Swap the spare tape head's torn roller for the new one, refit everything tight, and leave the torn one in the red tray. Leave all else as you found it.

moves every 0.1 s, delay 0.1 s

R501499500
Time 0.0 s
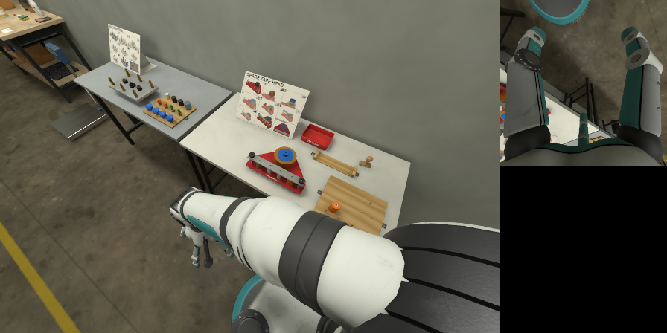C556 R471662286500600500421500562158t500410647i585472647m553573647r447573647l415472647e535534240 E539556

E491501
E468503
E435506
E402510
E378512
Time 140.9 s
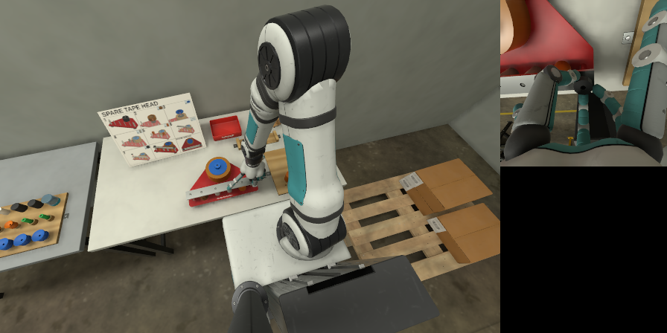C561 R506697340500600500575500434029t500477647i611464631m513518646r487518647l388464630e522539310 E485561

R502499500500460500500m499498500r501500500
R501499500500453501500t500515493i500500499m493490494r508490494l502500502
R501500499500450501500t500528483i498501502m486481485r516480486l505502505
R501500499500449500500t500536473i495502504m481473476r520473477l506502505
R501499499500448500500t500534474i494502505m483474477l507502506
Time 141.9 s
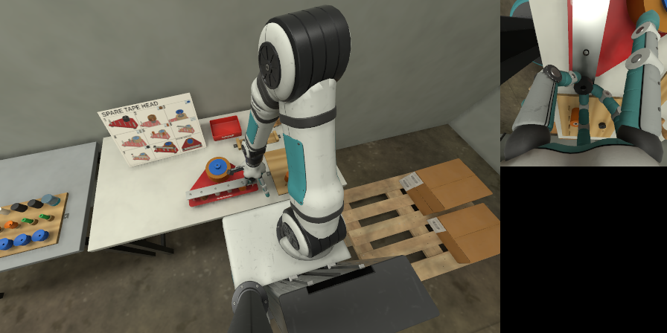C561 R507698340500600500548500588023t500479645i601468640m511516645r489516645l399467639e522539310 E485561

R502499499500448500500
R502499499500449500500
R502499499500449500500
R502499499500448500500
R502499498500448500500
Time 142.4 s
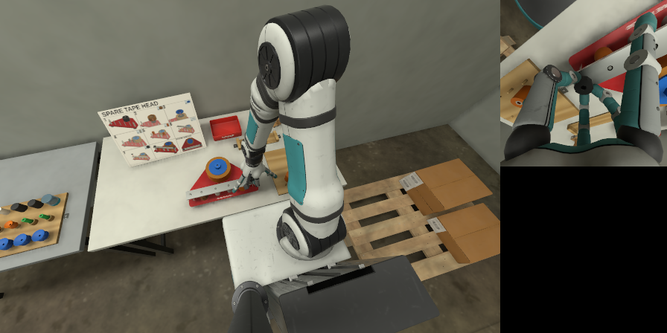C561 R507698340500600500454500589024t500479645i600468640m512516646r490516645l399467640e522539310 E485561

R502499499500447500500
R502499499500446500500
R502499499500446500500
R503499499500446500500
R503499499500446499500
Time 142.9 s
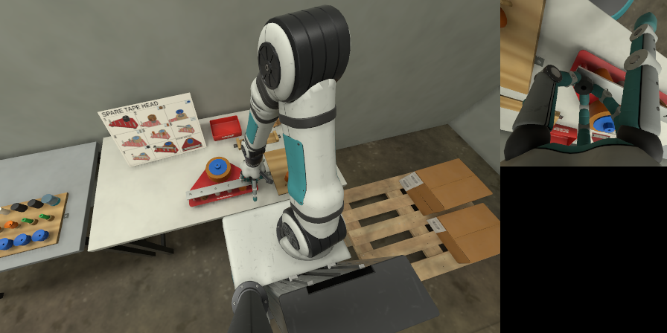C561 R506697340500600500400500509024t500480645i600468640m511516646r490516645l399467640e522539310 E485561

R503499499500447499500
R503499499500448500500
R503499499500448500500
R503499500500448500500
R502499500500449500500
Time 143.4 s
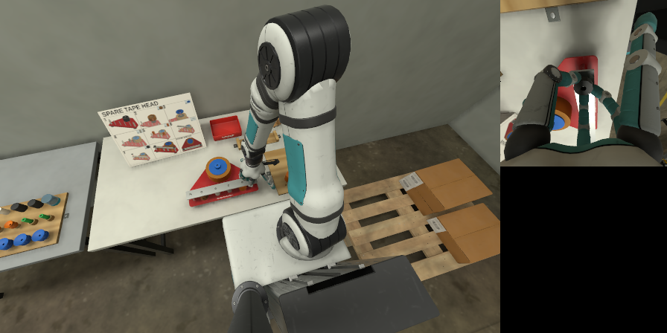C561 R507697340500600500438500421024t500480645i600468640m510517646r489516645l399467640e522539310 E485561

R502499500500449500500
R502499500501451500500
R502499500501462500500
R502499500500475500500
R502499500500487500500
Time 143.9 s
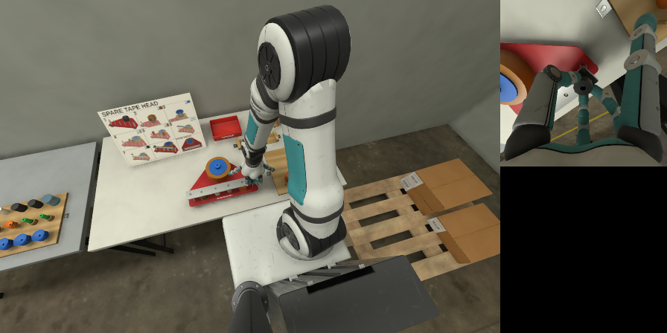C561 R507697340500600500516500401024t500480645i600468640m510517646r488516645l399467640e522538310 E485561

hold
hold
Rt500526483m488478484r515479484l501500500
R502499500500502500500t500509496m496492496r506492496
Rt500499500m500500501r500500501l499500500
R502499500501503500500m500501500r500501500l500500501
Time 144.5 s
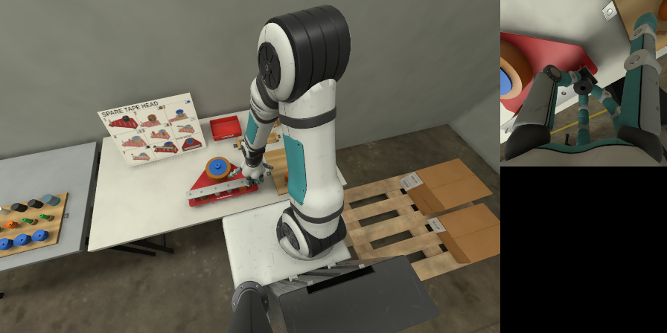C561 R507697340500600500523500403024t500479645i600468640m510517646r488516646l401468640e522539310 E485561

R501499500501505500500t500500499m500501499r500500499l502501501
R501499500500508500500t500500499m501500499r500500499l500500501
R501499500500518500500t500498499m502502499r499501499
R501499500500529500500t500493500i504498497m506507500r495506499l494498495
R501499500500540500500t500490501i506498496m506507501r494508500l491497493
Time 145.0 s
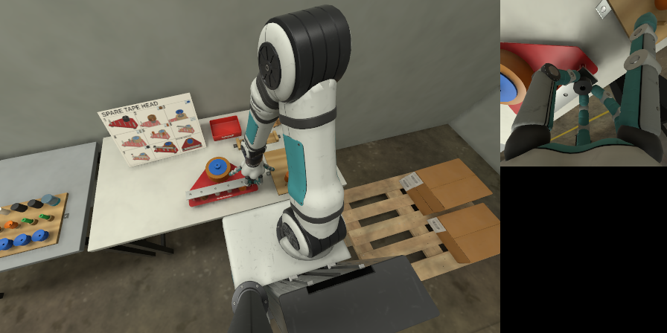C561 R507697340500600500507500400030t500476645i600468640m512519646r487519646l402468641e522538310 E485561

R501499499500548500500t500493501i505498496l489496491
R501499499500551500500t500498501i508497493m503502501r498503501l490497492
R501499499500552500500
R502499500500552500500l496499497
R502500500500551500500
